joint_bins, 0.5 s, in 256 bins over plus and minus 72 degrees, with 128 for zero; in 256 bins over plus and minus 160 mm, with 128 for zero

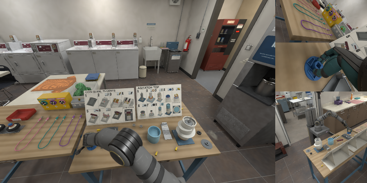R joints -51 48 2 84 -51 19 67, 433 436 25, 0 0 -100, 87 49 0, 27, tips 13 18 104, 17 57 105, 4 59 105. Torso joints 527. Base. Camera 28 150 718, 82 -9 -56, -11 -99 0

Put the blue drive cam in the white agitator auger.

128 128 128 128 128 128 128 28 128 133 127 128 123 127 128 126 127 128 128 128 128
